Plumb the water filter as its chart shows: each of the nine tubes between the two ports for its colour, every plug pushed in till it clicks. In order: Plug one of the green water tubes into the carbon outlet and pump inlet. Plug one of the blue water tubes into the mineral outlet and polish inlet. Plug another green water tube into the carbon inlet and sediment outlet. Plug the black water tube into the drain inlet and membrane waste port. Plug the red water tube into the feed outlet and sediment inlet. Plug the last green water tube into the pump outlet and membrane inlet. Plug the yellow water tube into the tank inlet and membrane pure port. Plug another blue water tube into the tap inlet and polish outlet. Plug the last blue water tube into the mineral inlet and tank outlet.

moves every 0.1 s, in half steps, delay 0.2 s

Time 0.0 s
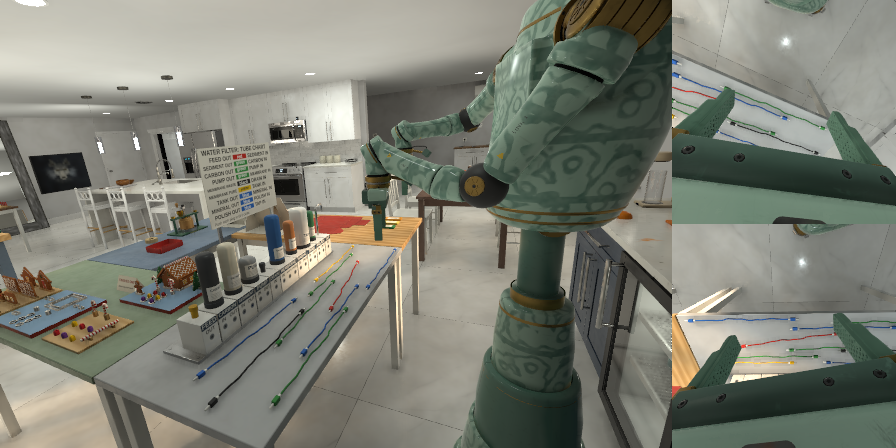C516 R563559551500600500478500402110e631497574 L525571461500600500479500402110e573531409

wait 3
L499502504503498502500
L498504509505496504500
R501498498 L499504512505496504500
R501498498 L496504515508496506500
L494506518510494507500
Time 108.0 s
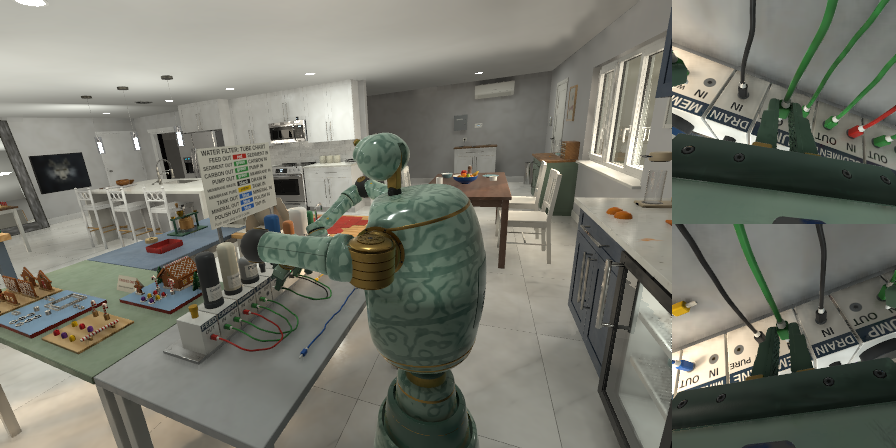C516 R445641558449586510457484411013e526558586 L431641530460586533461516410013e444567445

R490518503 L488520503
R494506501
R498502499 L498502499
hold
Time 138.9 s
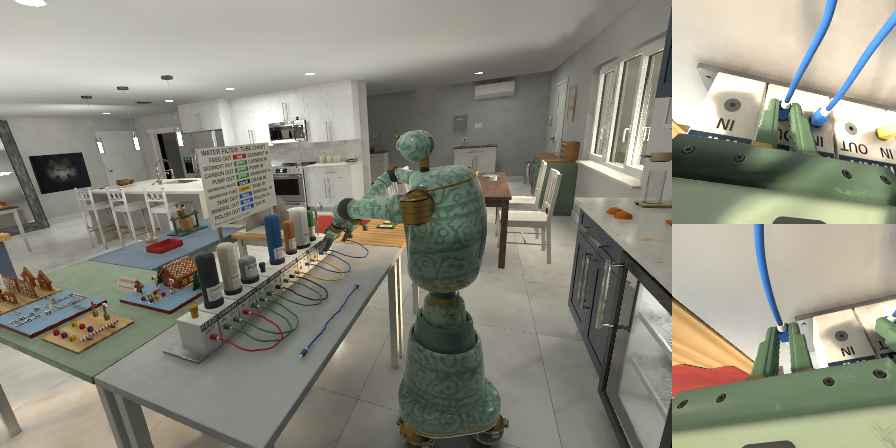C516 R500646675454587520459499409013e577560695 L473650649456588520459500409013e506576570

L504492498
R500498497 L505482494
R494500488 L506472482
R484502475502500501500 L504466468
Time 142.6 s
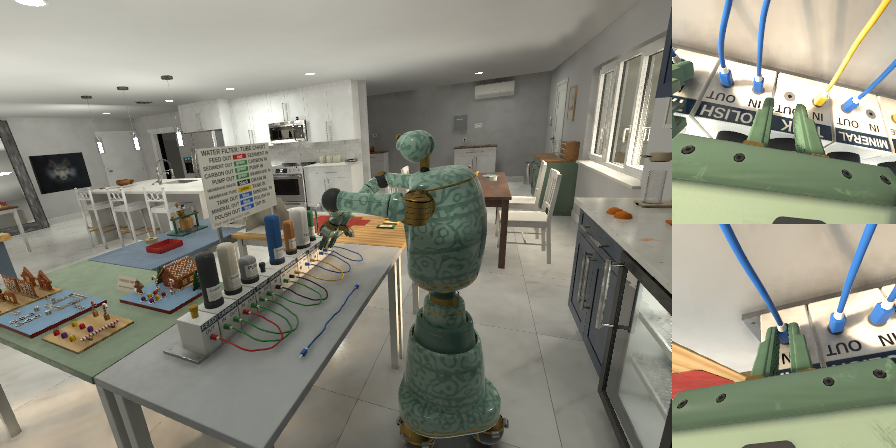C516 R480649662455587521457500410013e559565682 L469638627455587521459501409024e492561549

R504498498
R508490496500504500500 L501498496500496500500
R512480494500508500500 L502496491500494500500
R518466489500512500500 L501490476500488500500
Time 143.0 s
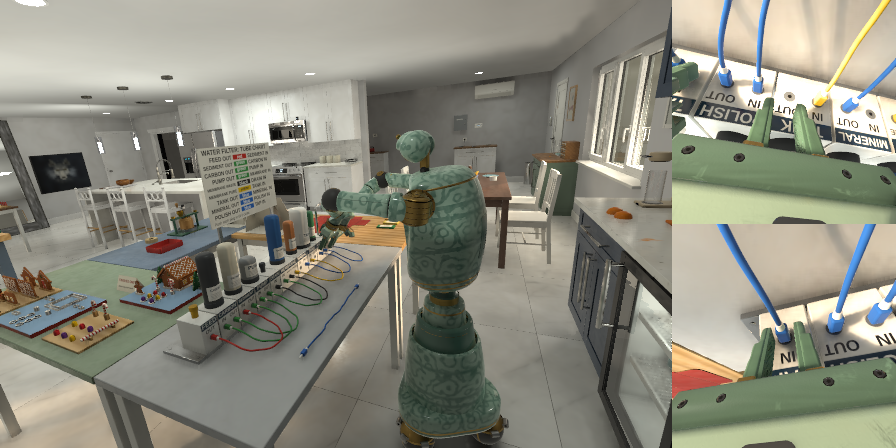C516 R480649662454586521458500409024e559565682 L469638627455587521459501409024e492561549

R527458480500516500500 L501484456500484500500
R535458474500520500500 L501480431500478500500
R540460470501526498500 L501480411500474500500
R541468466501530498500 L503482400500470500500
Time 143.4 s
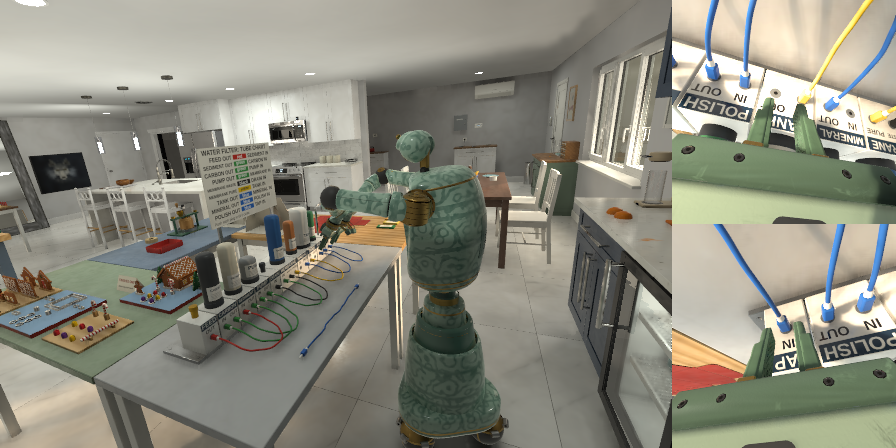C516 R485641659456586525449499414024e560560683 L469636620453587517468501405024e491558547

R542478461500532500500 L503486392498468499500
R542486461500534500500 L504492391498466499500
R542494461500536500500 L503496392497464500500
R541498458500536500500 L505502394497462500500
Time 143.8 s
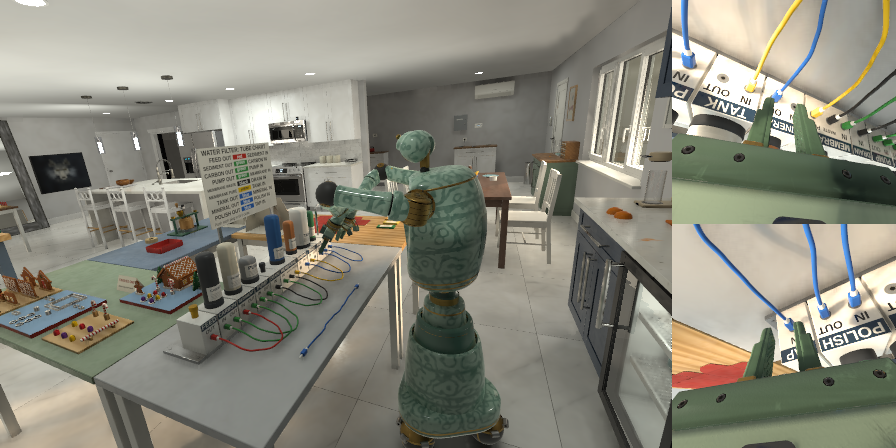C516 R494635651463586534431499428024e558553680 L470633598451587506490501401024e489552533

R541500456498536499500 L507506393498462499500
R538504453500538497500 L509508397500462500500
R536506452501538498500 L510512400500462500500
R537510450500536500500 L510514403498462499500
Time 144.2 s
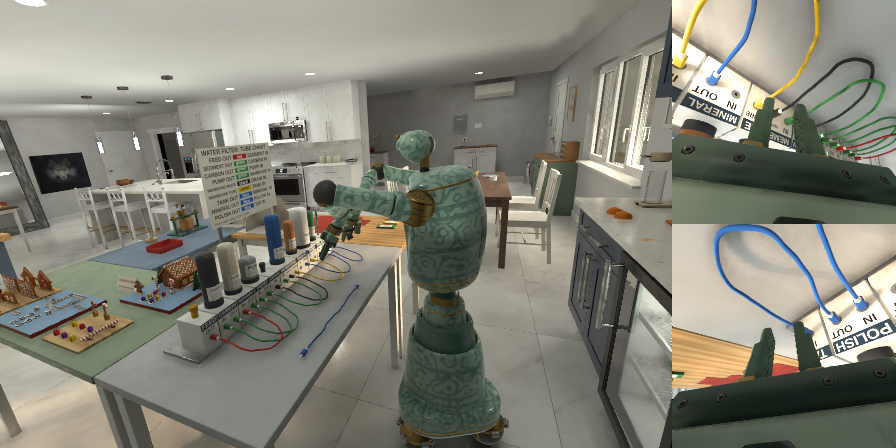C516 R502635642474587543414499449024e553552673 L471633575451587492517501402024e487549520

R537510448500536500500 L510514403498462499500
R535510446500536500500 L515514404497462500500e503516442
R535512444500536500500 L517516403497462500500e506518442
R531516441500536500500 L517518408498462499500
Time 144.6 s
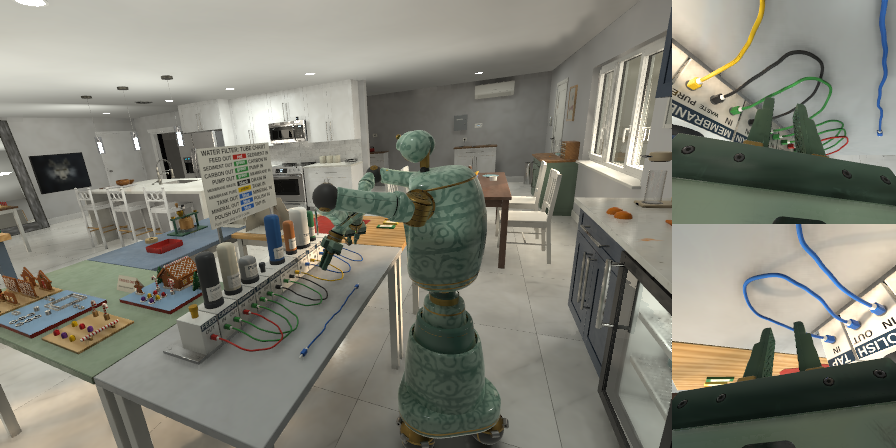C516 R510637631487586549403499475024e546554663 L474636554455587479544501410024e488549508

R530514440500536500500 L517518413500462500500
R532518437498536499500 L520520413500462500500
R531518436498536499500 L520518413498464499500
R531518436500536500500 L522518414498464499500
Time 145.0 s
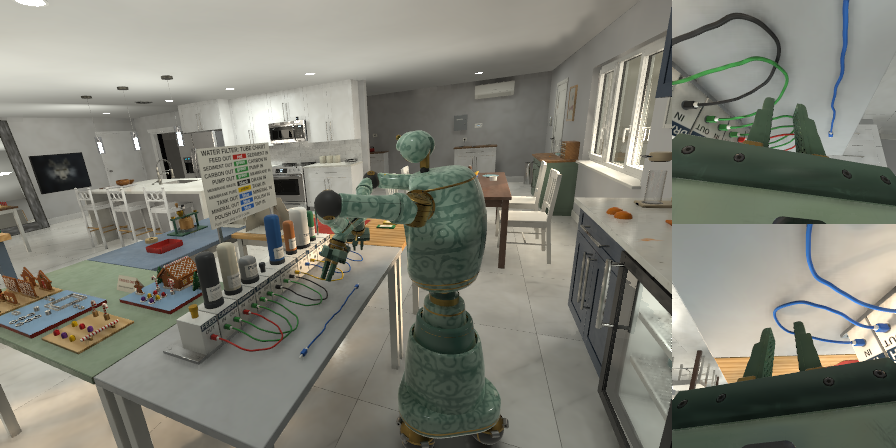C516 R517641619500586550400499502024e541560653 L478640534463587467567501426024e490553494

R531516436500534500500 L521516418497464500500
R529514442500530500500 L519514427499466502500
R524514451500526500500 L517512440500472500500e529530444
R516510465499520502500e498528479 L512510457500480500500
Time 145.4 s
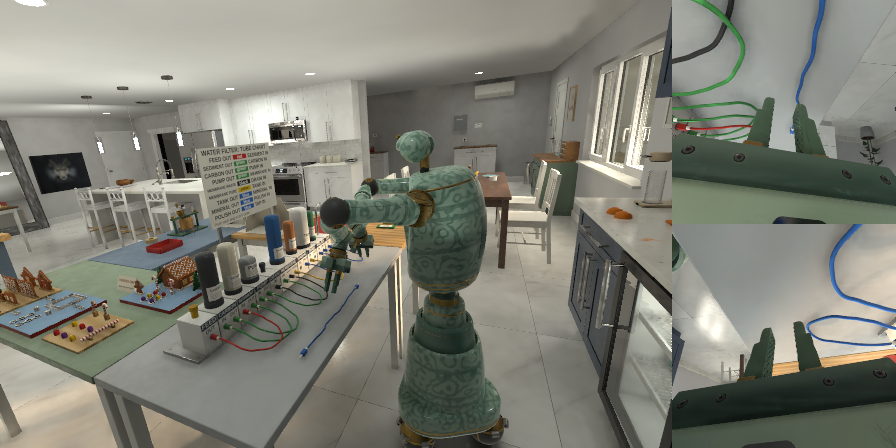C516 R523644605514586548404499528024e537567643 L483644516473587458585500447024e495557481

R510506477499512502500e500522490 L509508472498488499500
R506502489500506500500 L505502486498494499500
hold
hold
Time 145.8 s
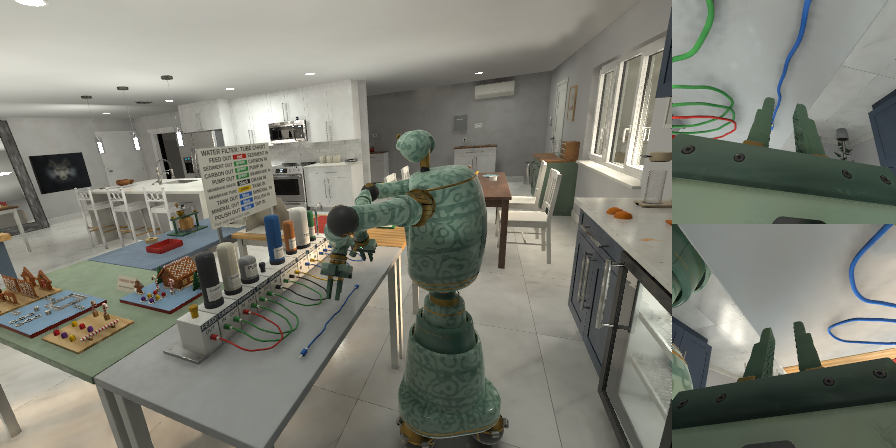C516 R526646598519586546409499541024e536573638 L485646508480587455591500459024e500561472

hold
B500502500
B500509500
B500520500
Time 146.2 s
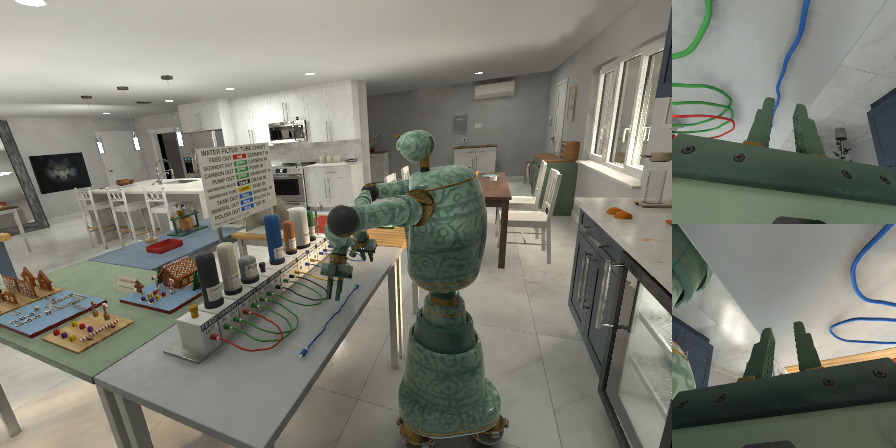C516 R526646598520586546409499541024e536573637 L485646507480587455591500459024e500561471

R498500496 B501529500
B501537500
B501543500
B501547500
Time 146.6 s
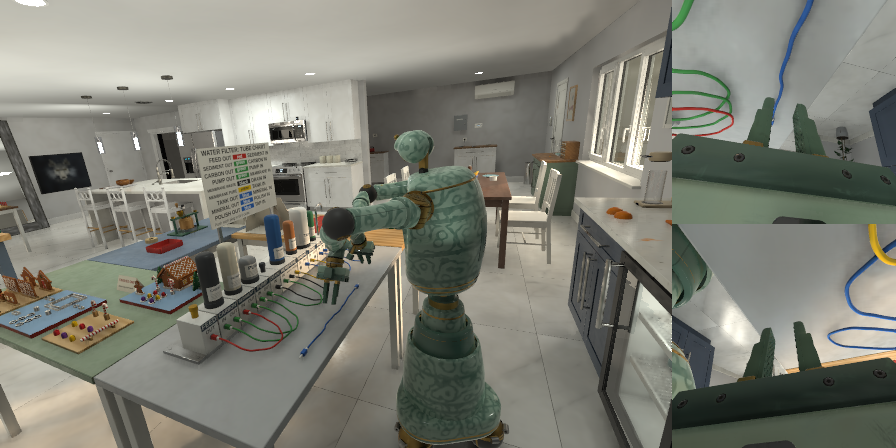C516 R522646589520586546409499541024e533573630 L481646499480587455591500459024e497561464

B501548500
B501547500
B501543500
B501538500
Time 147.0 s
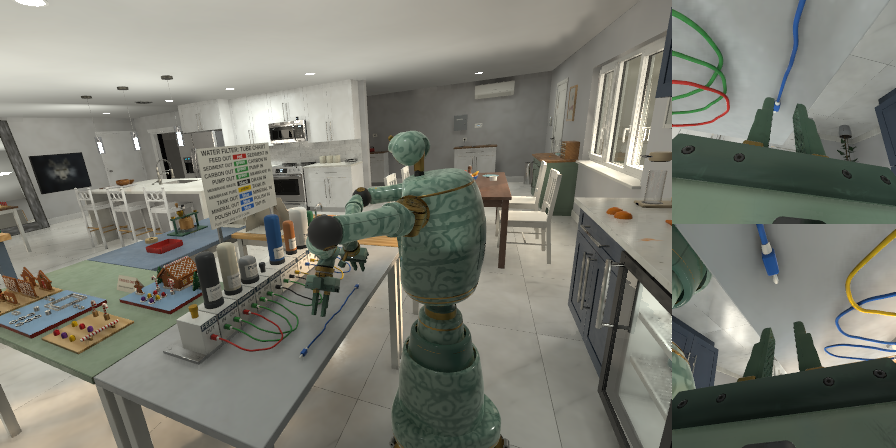C516 R513646571520586546409499541024e524573612 L472646480480587455591500459024e488561446

B501529500
B500519500
B500509500
hold
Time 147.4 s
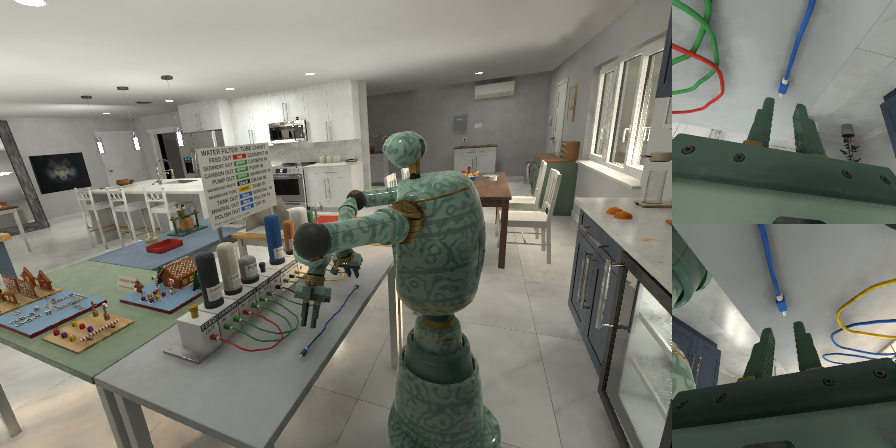C516 R506646557520586547409499541024e517573598 L465647467480587455591500459024e481561432

hold
hold
hold
R504512508 L496514492e504516491
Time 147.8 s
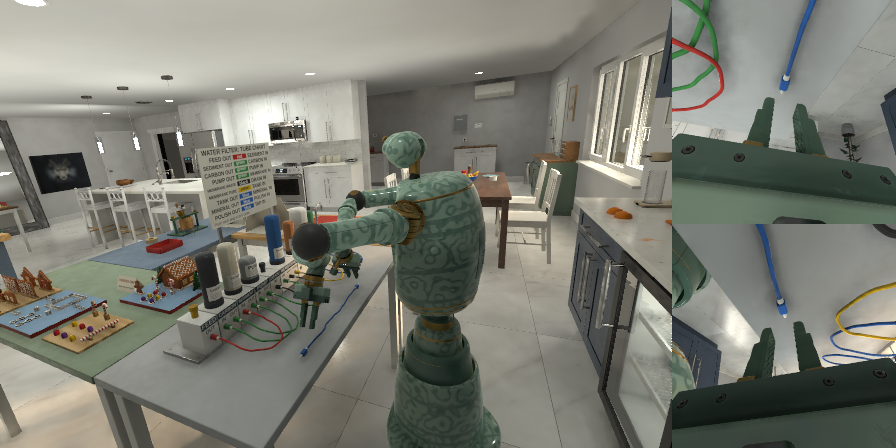C516 R506646557520586546409499541024e516573596 L465646466480587455591500459024e480561430

R510528517500502500500 L492530484e508530486
R510544523498504499500 L488546473
R511554526 L487556470500498503500
R510550520 L491550478
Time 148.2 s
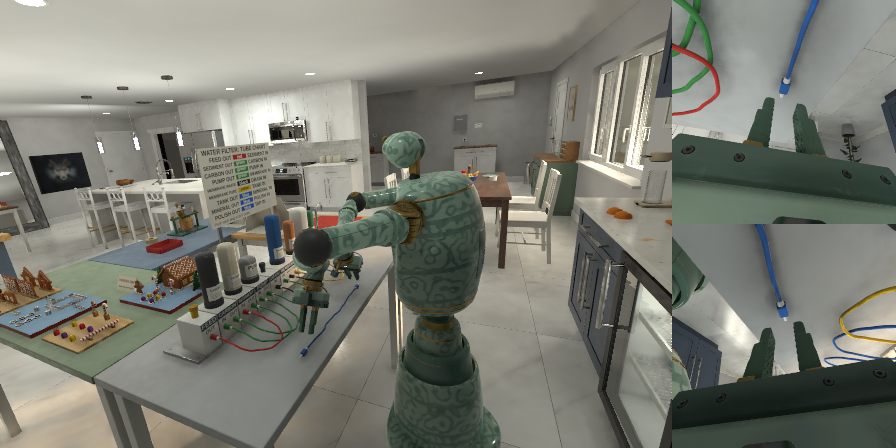C516 R507651559520586546409499542024e517575597 L464651464480587455591500459024e481564428

R506538512 L496538489
R504526505 L499528494
R502518504 L500518497
R502508501
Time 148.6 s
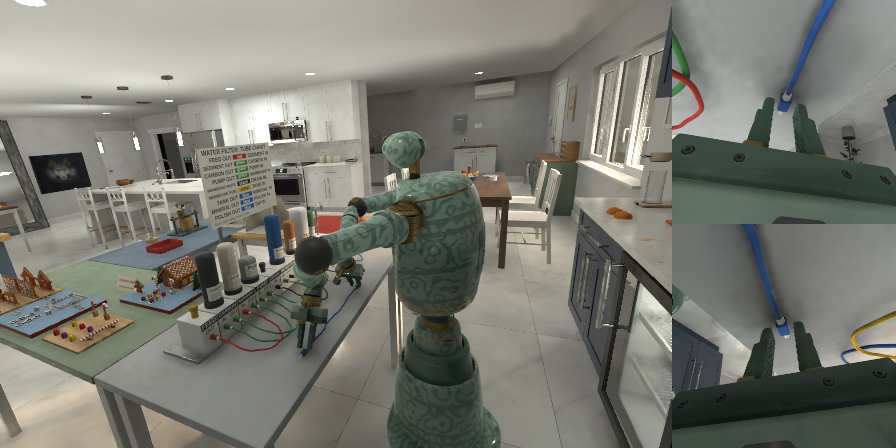C516 R508661563521587545409500543024e518582600 L462661460480587454592501460024e481569428

hold
hold
R500500500500502500476 L500500500500500500476
hold
